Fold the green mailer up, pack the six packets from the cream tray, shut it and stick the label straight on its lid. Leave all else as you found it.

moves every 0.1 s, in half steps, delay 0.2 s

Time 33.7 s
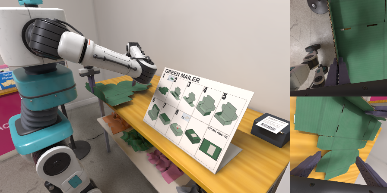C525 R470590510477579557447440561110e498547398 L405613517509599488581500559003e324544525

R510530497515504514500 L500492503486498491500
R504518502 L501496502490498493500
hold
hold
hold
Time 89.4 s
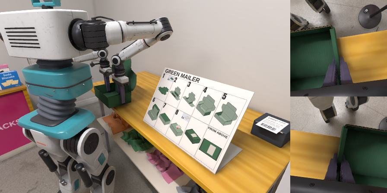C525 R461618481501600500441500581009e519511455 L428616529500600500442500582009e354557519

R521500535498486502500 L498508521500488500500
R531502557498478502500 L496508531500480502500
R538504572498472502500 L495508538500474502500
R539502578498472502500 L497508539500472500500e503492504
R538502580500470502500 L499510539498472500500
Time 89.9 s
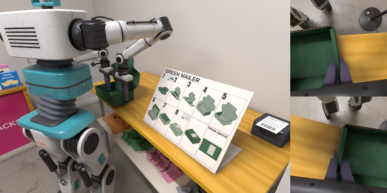C525 R469618495500600499428500569009e519510455 L428616536500600500429499570009e355556519

R536502583500470500500 L499510539498472500500
R536502583500470500500e477508529 L501510536498472500500
R535502587502470500500e475508531 L501508535498472500500
R532502583502472500500 L502508532498472502500
R525502568502476500500 L503508526498478502500
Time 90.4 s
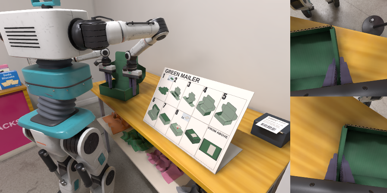C525 R478618515499600499413500549009e513512462 L428616545500600501413500550009e357555520

R518502550502484500534 L501508518498486500500
R509502527 L500508508498492500500
R502502510502498500500
hold
hold
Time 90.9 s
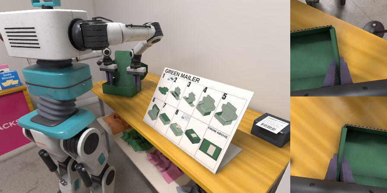C525 R482618526500600499407500538009e509515466 L429617549500600501408499538009e359554520

hold
R502496500
R502472502
R501442504
R499420506e507454493
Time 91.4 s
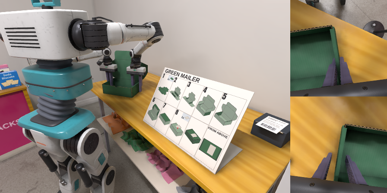C525 R482615526500600500407500538043e510514465 L429617549500600501408499538009e359554520

R496412509502494500489e506448491
R478432504515472501500e516456479
R457462498525450503476
R444478496531436504500
R438484498535430503469
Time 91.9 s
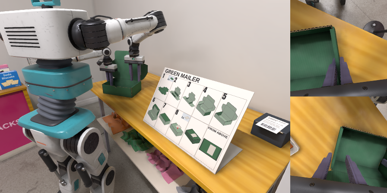C525 R477597527498599511402496518040e514503460 L429617549500600501408499538009e359554520

R436486498537428503500
R437488500538428505493e522506467
R430494507539434501500e516512479
R419498516542440498500e504524497
R405504526548446495500
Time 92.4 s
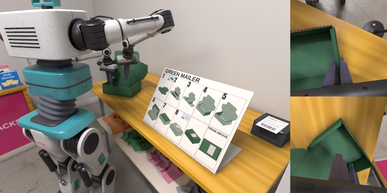C525 R459593527479590538413501451000e521504451 L429617549500600501408499538009e359554520

R397508534551450492500
R395508537552454494500
R405512535548460495500
R432522527534474496500
R459534518518488499500
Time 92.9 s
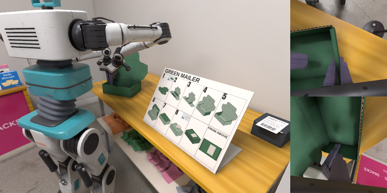C525 R431595536460568561445536424000e517520457 L429617549500600501408499538009e359554520

R482540512506496501500
R495538505
R500532502
R504528499 L500504498496500501504
R506528499
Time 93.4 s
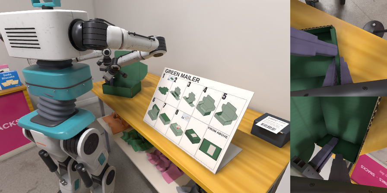C525 R425602538456563564450543424000e514531458 L429617549500600501408499539009e359554520

hold
hold
hold
hold
L502502502498500500494
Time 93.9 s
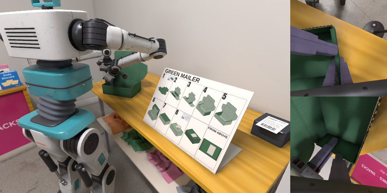C525 R425602538455561565450543425000e514533457 L429617549499600500408499539013e360554520

hold
hold
L500500502
hold
hold
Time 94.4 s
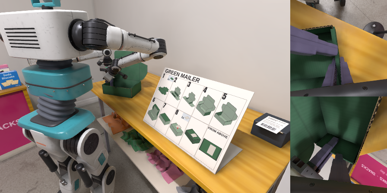C525 R425602538455561565450543425000e514533457 L429617549499600500408499539009e360554520

hold
L502500502500500500497
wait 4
R506514497 L502500502500500500535
R509500494
R515480491491506498500
R524458489488512500515e513446502 L500498500
R550458482478526504500e519436492 L498482498
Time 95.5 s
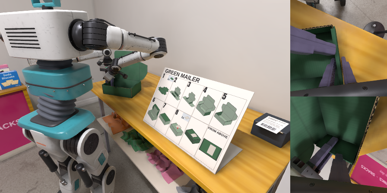C525 R427601537457564564449541425000e515530457 L429617549499600500408500539041e360554520

R575470475465540507530 L496460501
R592478472457550508500 L494432503500502500500
R598482471453556509540 L491414504500508500506
R598488471455562509500 L485414507500524500500
R599496473461566508500e513470481 L478424510500542500515e479448530
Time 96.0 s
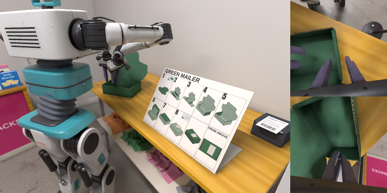C525 R447592530475581553420514442038e521513452 L428603549500600500409500541044e359549523

R597506473467570508500e511482482 L470436514500562500500e464434535
R591514474473574507500e508492486 L462444515498576502510e461436530
R593516476476576505500e506498489 L458450516498580502500e460440524
R595514476478576502500e504500491 L459452518498580500509e461450518
R595512476480576502500e504500491 L459452520498580500500e464454513
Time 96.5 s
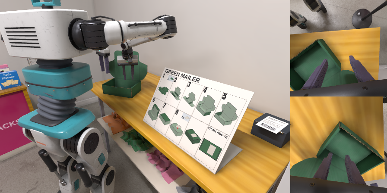C525 R473594523499593536400497504040e524509447 L419585553499600501448499586068e349533531

R593512474482574503506e506500489 L461454520500580500509e463450511
R594510472486564503500e510500480 L461452518500578500500e467452508
R598510467490554502514e514500469 L462452515500574500504
R597510465494544501500 L472464512500558500500e478472502
R597508463498538498522 L481476510498540502500e488466502
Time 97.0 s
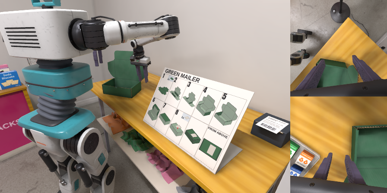C525 R500597515513598517423499564040e527509441 L408572558500600500521499598090e339521534

R598508461500536498500 L491488506498520502500
R600510460500534500510 L498496500500506500500
R599510463500532500500
R597514463500530498500
R591526464500524498500
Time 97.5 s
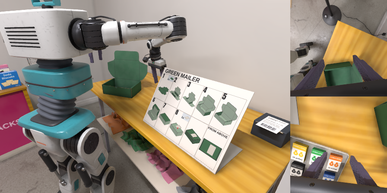C525 R528599505517598510449500586072e531510428 L406568559500600500539500592090e337517534

R582534470500514498500
R561532478500506500500
R540522484e502502491
R519512492500500498500
hold
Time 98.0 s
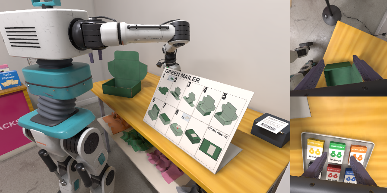C525 R547607497518598508460500592072e532513422 L406569559500600500539500592090e337517534

hold
hold
R505518503500500500496
R509538506502500500500
R507544505 L500502502
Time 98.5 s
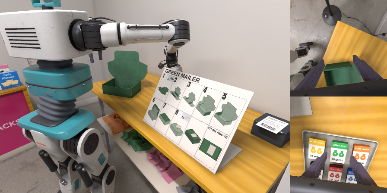C525 R548609497519598507461501592072e532514423 L406568559500600500539500592090e337517534

R503540504500500500506
R500534502
R498526500500500500477
R500514498
hold
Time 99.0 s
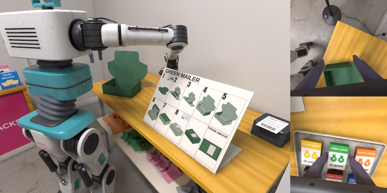C525 R549619498519598508461500592068e531518426 L406569560500600500539500592090e337518534

R500502500
R500500500
R498488500
R494472503
R478456510
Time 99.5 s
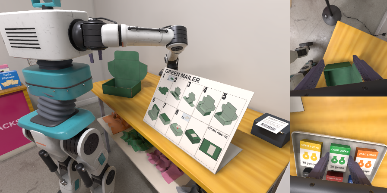C525 R549618498519598508461500592056e531518426 L406569560500600500539500592090e337518534

R456446517e500474502
R435444523500496500500e500474508
R418450530500490500500e498476519
R410466532500478500500
R407476534500466500500 L500498500
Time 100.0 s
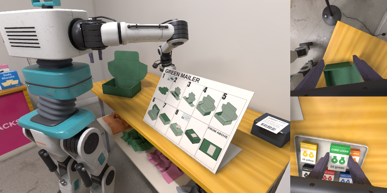C525 R535605503519598509457500590056e531512427 L406569559500600500539500592090e337517534

R403484535498460500500
R400484540498458502500
R399484538500458502500e483490548
R402484533500460500500e481488549
R404486533500464500500e477492551
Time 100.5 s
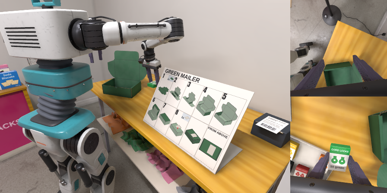C525 R508599513515598515427501569056e528510438 L406569559500600500539500592090e337517534

R404490533500470502500e474498554
R405492535500480502500e467496559
R405498537500488502500
R406500539500492500500
R404500543502492500500
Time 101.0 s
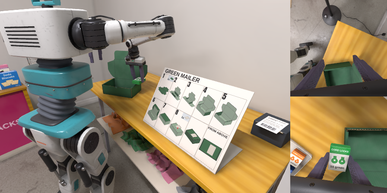C525 R481597522511598518413500549056e519509454 L406569559500600500539500592090e337517534

R402502543502492502500
R402502541500492502500e433504564
R404504539500492500500e432504558
R408502538502492500500e431506552
R426502529502494502500
